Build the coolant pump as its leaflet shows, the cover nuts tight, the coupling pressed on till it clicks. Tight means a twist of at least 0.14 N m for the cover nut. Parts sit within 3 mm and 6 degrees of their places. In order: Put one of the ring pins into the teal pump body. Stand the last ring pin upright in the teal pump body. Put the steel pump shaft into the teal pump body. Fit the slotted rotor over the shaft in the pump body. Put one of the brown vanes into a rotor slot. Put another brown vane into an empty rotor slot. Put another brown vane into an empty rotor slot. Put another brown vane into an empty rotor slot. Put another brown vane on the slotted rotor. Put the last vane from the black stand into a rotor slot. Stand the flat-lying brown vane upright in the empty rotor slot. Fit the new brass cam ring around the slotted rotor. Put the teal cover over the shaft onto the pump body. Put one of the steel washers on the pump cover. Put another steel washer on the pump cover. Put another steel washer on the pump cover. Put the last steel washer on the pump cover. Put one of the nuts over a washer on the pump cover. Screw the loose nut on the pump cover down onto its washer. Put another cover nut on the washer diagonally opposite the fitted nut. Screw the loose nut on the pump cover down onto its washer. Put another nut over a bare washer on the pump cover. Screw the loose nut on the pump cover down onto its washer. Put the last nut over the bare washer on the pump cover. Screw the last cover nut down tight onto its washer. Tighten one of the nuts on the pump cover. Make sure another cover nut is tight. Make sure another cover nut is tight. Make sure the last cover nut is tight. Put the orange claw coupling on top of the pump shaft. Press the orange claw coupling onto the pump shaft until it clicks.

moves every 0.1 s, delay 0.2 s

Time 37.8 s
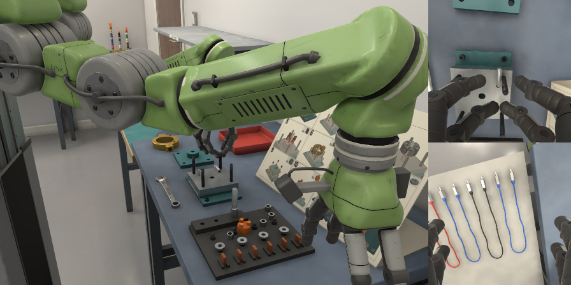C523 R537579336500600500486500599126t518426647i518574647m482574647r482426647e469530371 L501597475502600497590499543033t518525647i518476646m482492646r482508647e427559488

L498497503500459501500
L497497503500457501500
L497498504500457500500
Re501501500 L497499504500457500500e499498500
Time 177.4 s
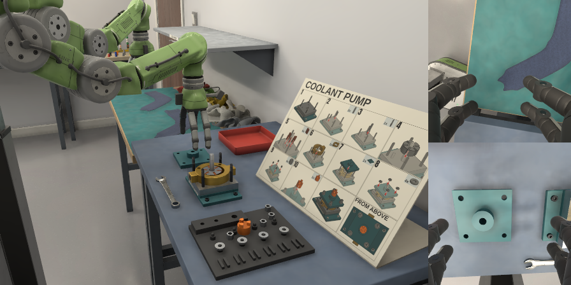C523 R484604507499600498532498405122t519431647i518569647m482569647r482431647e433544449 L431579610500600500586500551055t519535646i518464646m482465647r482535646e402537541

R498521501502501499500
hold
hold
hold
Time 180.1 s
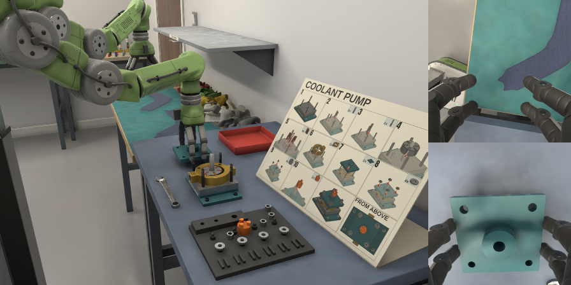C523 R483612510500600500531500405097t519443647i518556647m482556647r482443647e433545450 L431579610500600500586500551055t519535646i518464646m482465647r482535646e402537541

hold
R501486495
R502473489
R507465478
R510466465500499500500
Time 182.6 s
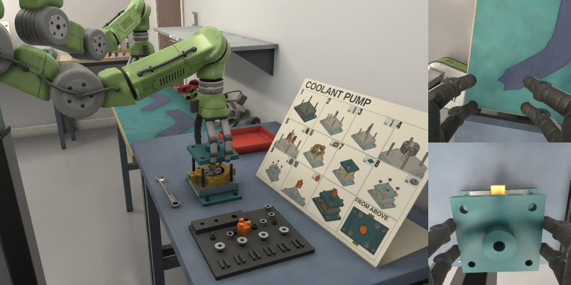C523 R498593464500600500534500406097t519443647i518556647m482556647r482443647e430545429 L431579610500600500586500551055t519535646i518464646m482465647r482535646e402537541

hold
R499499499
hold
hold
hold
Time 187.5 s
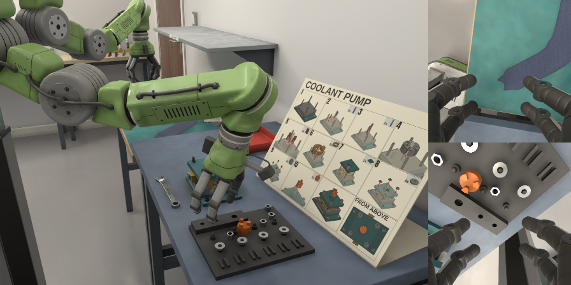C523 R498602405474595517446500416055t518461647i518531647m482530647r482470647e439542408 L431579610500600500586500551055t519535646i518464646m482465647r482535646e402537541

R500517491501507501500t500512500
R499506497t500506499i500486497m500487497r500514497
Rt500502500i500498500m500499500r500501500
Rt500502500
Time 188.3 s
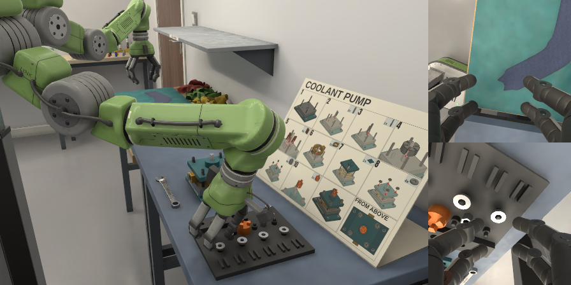C523 R498610400474594522436500423033t518475647i518524647m482524647r482476647e440545405 L431579610500600500586500551055t519535646i518464646m482465647r482535646e402537541

R499508500
R499508499
R499505499
hold
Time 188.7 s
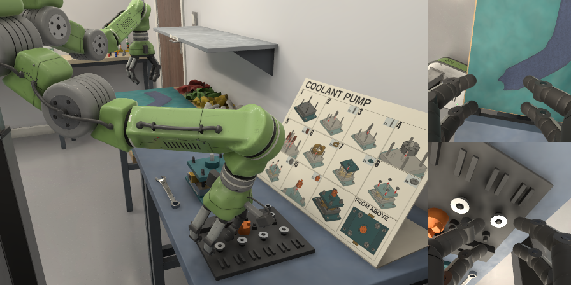C523 R498613400473594522436500423033t518476647i518525647m482524647r482476647e441546405 L431579610500600500586500551055t519535646i518464646m482465647r482535646e402537541

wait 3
Rt500506500i500494500m500494500r500506500
R499500499500499500500t500511500i500488500m500489500r500511500
Rt500504499i500494498m500494498r500506498
R499500500500501500500t500508497i500487495m500487495r500514495
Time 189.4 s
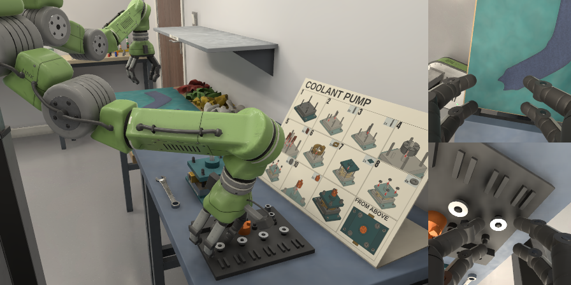C523 R498613400474594522436500423028t518478647i518522647m482522647r482477647e441546405 L431579610500600500586500551055t519535646i518464646m482465647r482535646e402537541

Rt500513495i500481492m500481492r500519492
Rt500514495i500481493m500481493r500519493
Rm500488496r500512496
hold
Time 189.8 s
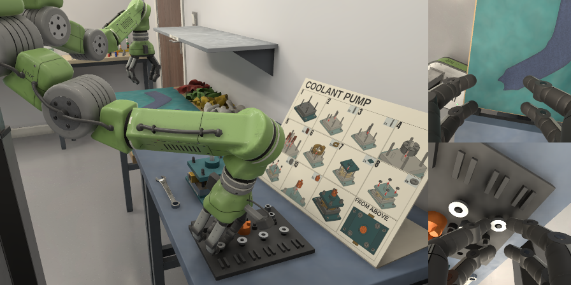C523 R498614400474594523436500423013t518485646i518514645m482506642r482494642e441546405 L431579610500600500586500551055t519535646i518464646m482465647r482535646e402537541

R499497499
R499494499
R499490499
R500489500
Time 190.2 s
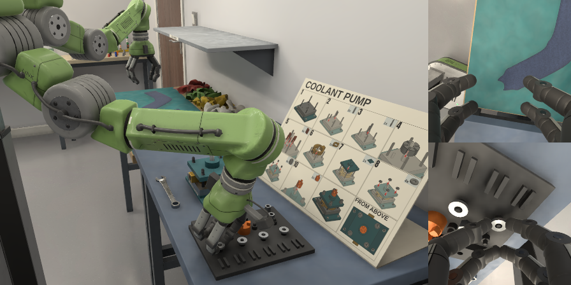C523 R498613400474594522436500423013t518485646i518514645m482506643r482494643e440546405 L431579610500600500586500551055t519535646i518464646m482465647r482535646e402537541

R499492500
hold
hold
hold
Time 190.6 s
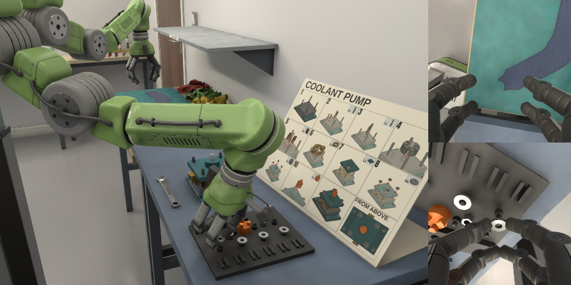C523 R498610400474594522436500423013t518485646i518514645m482506643r482494643e440545405 L431579610500600500586500551055t519535646i518464646m482465647r482535646e402537541

R498492509500501500500
R496485520
R493483534501502501500
R491485545502503501500
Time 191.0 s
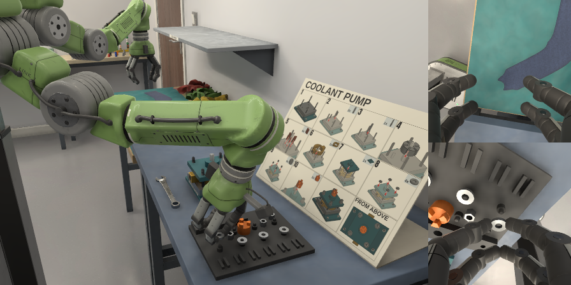C523 R498607404474594523435500424013t518485646i518514645m482506643r482494643e439545407 L431579609500600500586500551055t519535646i518464646m482465647r482535646e402537541

R490485553502503501500
R490484557502503501500
R490484558502503501500
R490484557502503501500
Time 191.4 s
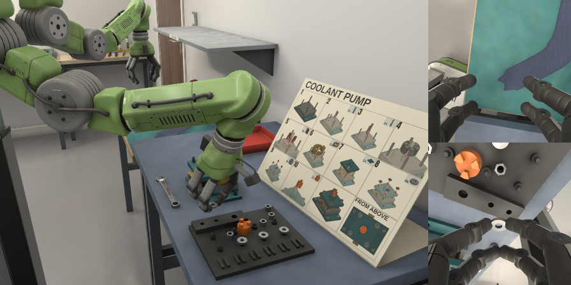C523 R494600425474593525432501427013t518485646i518514645m482506643r482494643e434546413 L431579610500600500586500551055t519535646i518464646m482465647r482535646e402537541

R490485553502503501500
R491488548503503501500
R493497536
R495505523502501500500
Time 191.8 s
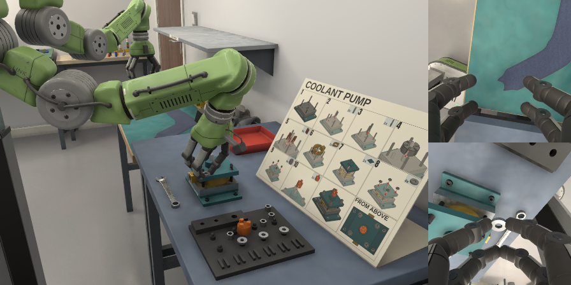C523 R491595447474593528429501430013t518485646i518514645m482506643r482494643e431547419 L431579610500600500586500551055t519535646i518464646m482465647r482535646e402537541

R497505510
R499502502501501500500
hold
hold
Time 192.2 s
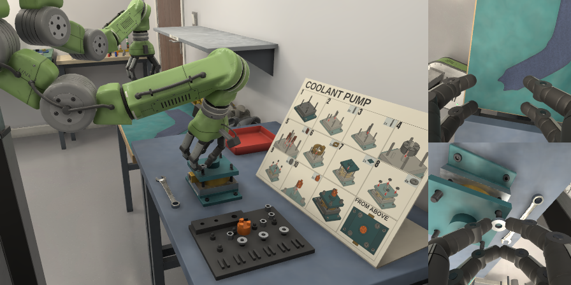C523 R490596454474592529428502430013t518485646i518514645m482506643r482494643e431549420 L431579610500600500586500551055t519535646i518464646m482465647r482535646e402537541

R499501499
R499503499
R499504499
R499504499
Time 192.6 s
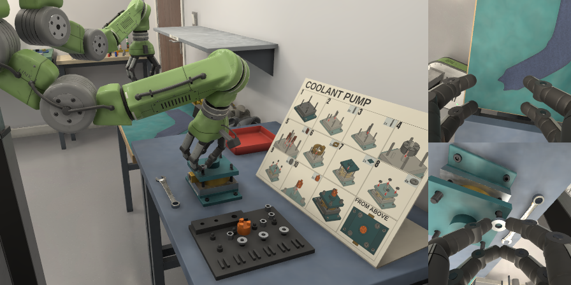C523 R490597454474592530428502431013t518485646i518514645m482506643r482494643e431549420 L431579610500600500586500551055t519535646i518464646m482465647r482535646e402537541

R499504499
R499503499
R499503499
R499504499
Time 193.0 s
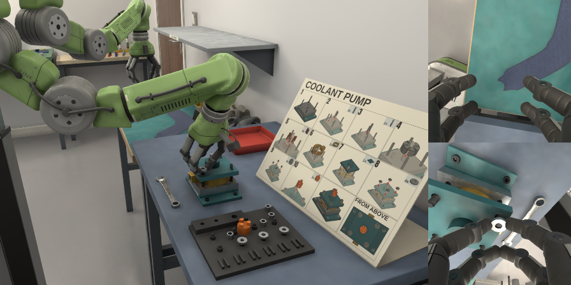C523 R489598454474592530428502431013t518485646i518514645m482506643r482494643e430550420 L431579610500600500586500551055t519535646i518464646m482465647r482535646e402537541

hold
hold
Rt500509496i500487495m500493497r500507497
R499502499t500503499i500495499m500498499r500502499
Rt500499500i500501500m500501500r500499500
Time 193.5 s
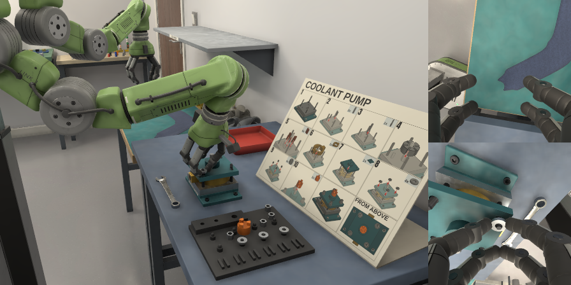C523 R489599454474592530428502431013t518485646i518514645m482506643r482494643e430551420 L431579610500600500586500551055t519535646i518464646m482465647r482535646e402537541

Rt500499500m500501500r500499500
Rt500498500i500502500m500502500r500498500
R500500498500500501500t500498500i500503500m500502500r500498500
R502493496500502501500t500493500i500507501m500508501r500492501
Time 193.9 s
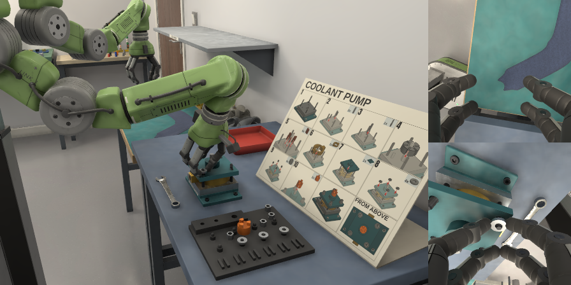C523 R489599454475592530428502431016t518483646i518515645m482508643r482493643e430551420 L431579610500600500586500551055t519535646i518464646m482465647r482535646e402537541

R505487493500505500500t500490500i500510501m500513502r500487502
R510489488500514499500t500494501i500507502m500513503r500487503
R514496483499524499500t500498501i500504501m500510502r500490502
R519500478498534499500e495507492
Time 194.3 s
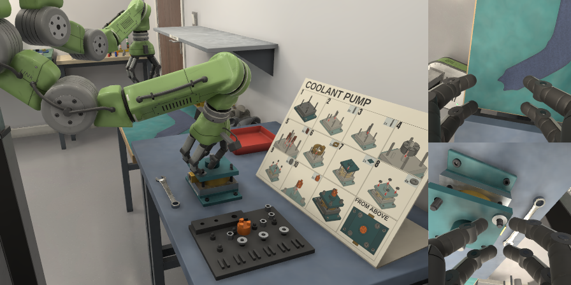C523 R491596452476592531424502435031t518475646i518522646m482516644r482484644e431550419 L431579610500600500586500551055t519535646i518464646m482465647r482535646e402537541

R523502475497540499500t500501500m500503501r500497501
R525503474497542500500
R525504474497543500500
R526503474497544500500
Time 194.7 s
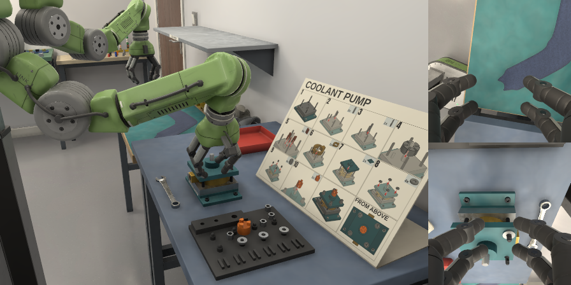C523 R500597443494593535402501479033t518475647i518524647m482524646r482476646e429553416 L431579610500600500586500551055t519535646i518464646m482465647r482535646e402537541

R526503474497544500500
R526503474497544501500
R526503475497544502500
R526503475497544502500
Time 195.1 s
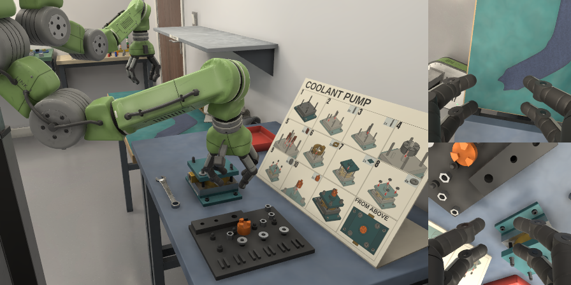C523 R512598433513595529408501540033t518475647i518524647m482524647r482476647e429555414 L431579610500600500586500551055t519535646i518464646m482465647r482535646e402537541

R527503475498544502500
R527503475498544502500
R527504475498544502500
R526507475499543503500
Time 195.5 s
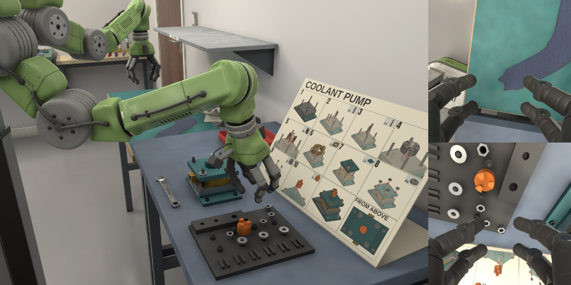C523 R524600422523596514449499586033t518475647i518524647m482524647r482476647e435554414 L431579610500600500586500551055t519535646i518464646m482465647r482535646e402537541

R524509477500542503500
R521512480500539502500
R516515485500533502500
R509517490500526501500
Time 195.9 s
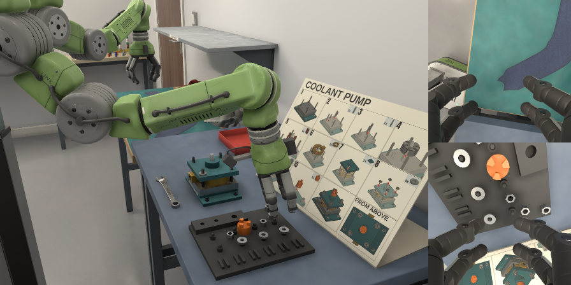C523 R535603412523597499508499600033t518475647i518524647m482524647r482476647e445551414 L431579610500600500586500551055t519535646i518464646m482465647r482535646e402537541

R504515495500519501500
R500510498500510500500
hold
hold
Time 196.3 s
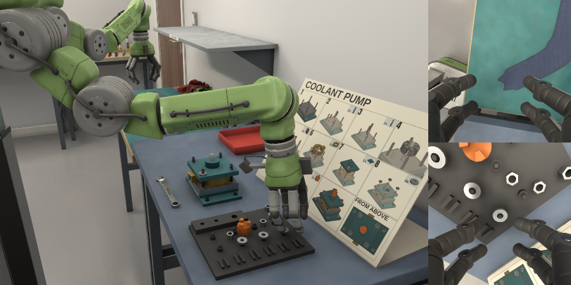C523 R539610408519598492541500591033t518475647i518524647m482524647r482476647e450549414 L431579610500600500586500551055t519535646i518464646m482465647r482535646e402537541

R499499500500500500500
hold
R499500499
R499504499
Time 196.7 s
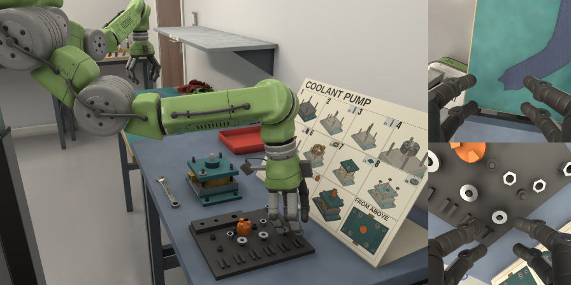C523 R539610408519598491542500591033t518475647i518524647m482524647r482476647e449549414 L431579610500600500586500551055t519535646i518464646m482465647r482535646e402537541

R499507499
R499508500
R499507500
hold
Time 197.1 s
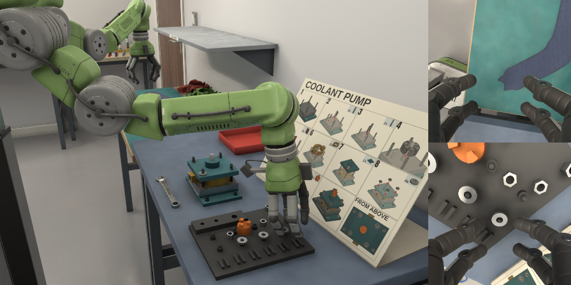C523 R539613408519598491542500591033t518475647i518524647m482524647r482476647e450549414 L431579610500600500586500551055t519535646i518464646m482465647r482535646e402537541

hold
hold
Rt500506500i500494500m500494500r500506500
R499500499500499500500t500511500i500489500m500489500r500511500
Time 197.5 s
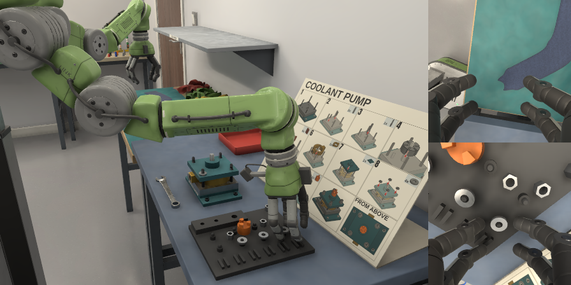C523 R539614409519598491542500591033t518475647i518524647m482524647r482476647e450549414 L431579610500600500586500551055t519535646i518464646m482465647r482535646e402537541

Rt500503499i500495499m500495499r500505499
R499499499500501500500t500507497i500489496m500489496r500512496
Rt500501500i500499500m500497500r500503500
Rt500504500i500495499m500495499r500505499
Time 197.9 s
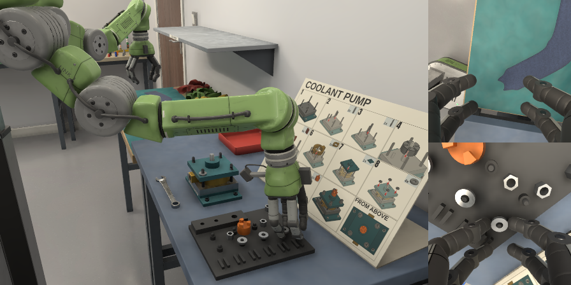C523 R539614408519598491542500591018t518482646i518517646m482516646r482484646e450549414 L431579610500600500586500551055t519535646i518464646m482465647r482535646e402537541

Rt500508498i500488496m500491497r500508497
Rt500513495i500480492m500484493r500516493
R499497499i500481492
R500494499i500484494m500492497r500508497
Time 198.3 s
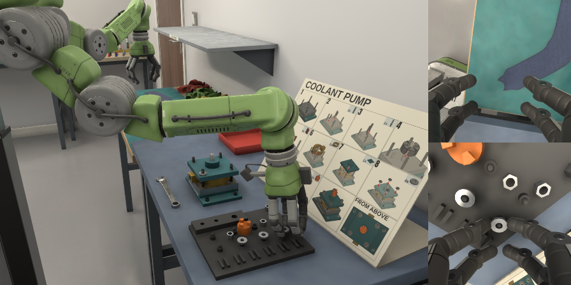C523 R539614409519598491542500591014t518484646i518515646m482507643r482494643e450549414 L431579610500600500586500551055t519535646i518464646m482465647r482535646e402537541

R500490499
R499489499t500508497i500490496m500494498r500506498
R499493499i500495499m500493498r500507498
R499497499t500504499i500494498m500492497r500508497
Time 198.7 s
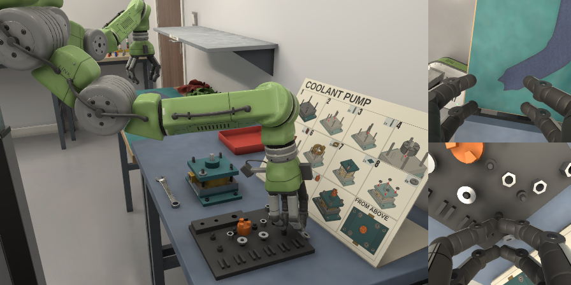C523 R539611409519598491542500591000t518492643i518505642m482506643r482494643e449549414 L431579610500600500586500551055t519535646i518464646m482465647r482535646e402537541

Rt500495503i500508504m500507503r500493503
hold
Rt500493502i500511503m500509502r500491502
Rt500490501i500512501m500512501r500488501
R499499499t500488501i500513501m500512501r500487501
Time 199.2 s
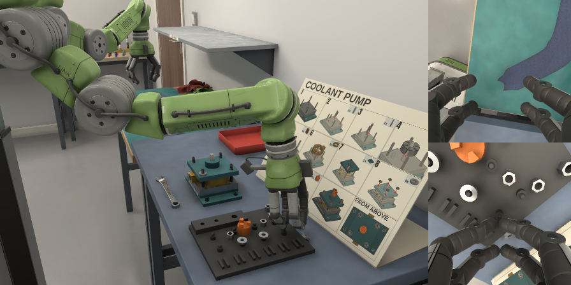C523 R539610408519598491542500591006t518488646i518510646m482511646r482489646e450549414 L431579610500600500586500551055t519535646i518464646m482465647r482535646e402537541

Rt500491500
hold
Rr500498500
hold
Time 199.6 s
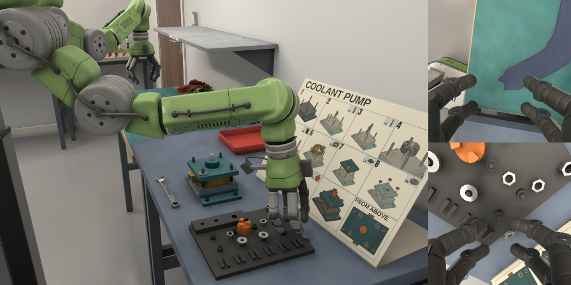C523 R539610408519598491542500591031t518476647i518523647m482523647r482477647e450549414 L431579610500600500586500551055t519535646i518464646m482465647r482535646e402537541

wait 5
R505499500500490501500
R511499501501479502500
R517499502501470503500
R519501502501465504500
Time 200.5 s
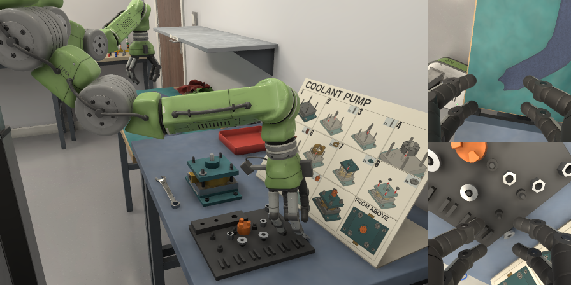C523 R540610409519598493534500594033t518476646i518524647m482524647r482476647e452547414 L431579610500600500586500551055t519535646i518464646m482465647r482535646e402537541

R519502502500465504500
R516503502500469503500
R511506501500475502500e523481498
R505507500500482502500e517486498
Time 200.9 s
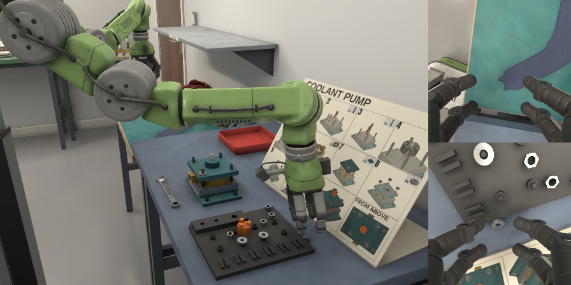C523 R548611410514599502487500599033t518476646i518524647m482524647r482476647e464537412 L431579610500600500586500551055t519535646i518464646m482465647r482535646e402537541

R501505500500490501500
hold
hold
hold
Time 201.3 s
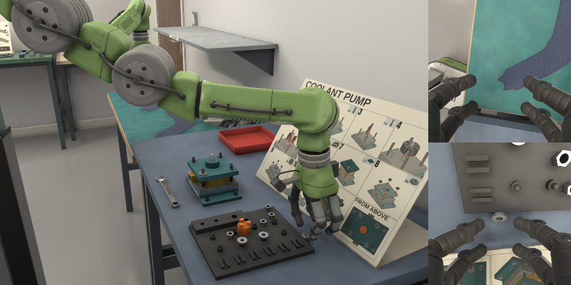C523 R551614411511599504465500594033t518476646i518524647m482524647r482476647e469534411 L431579610500600500586500551055t519535646i518464646m482465647r482535646e402537541

hold
hold
R498505499
R498509499
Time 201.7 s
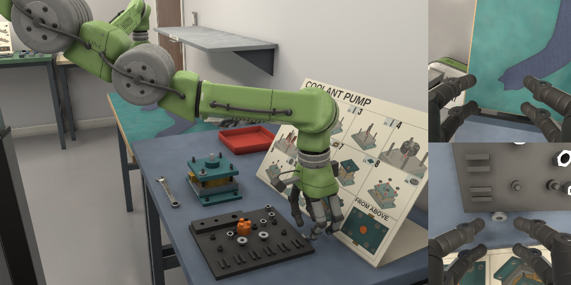C523 R551614411511599504465500594033t518476646i518524647m482524647r482476647e468534411 L431579610500600500586500551055t519535646i518464646m482465647r482535646e402537541

R498509499
R500505500
R499504500
hold
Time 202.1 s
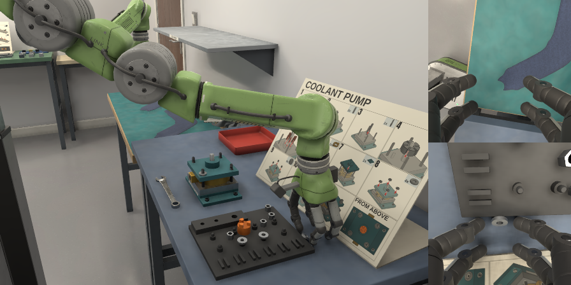C523 R551617411511599504465500594033t518476646i518524647m482524647r482476647e470533411 L431579610500600500586500551055t519535646i518464646m482465647r482535646e402537541

R498501499
Ri500501500
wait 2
R497501499
R496501499
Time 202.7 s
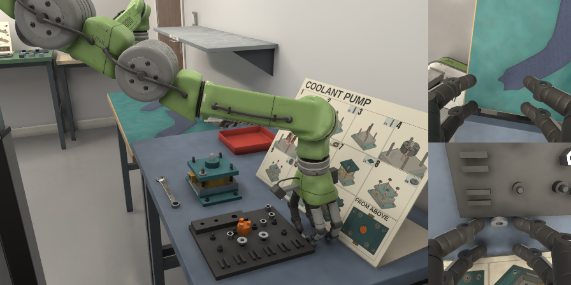C523 R551617411511599504465500594033t518476646i518524646m482524647r482476647e470532411 L431579610500600500586500551055t519535646i518464646m482465647r482535646e402537541

hold
Rt500500501
hold
hold
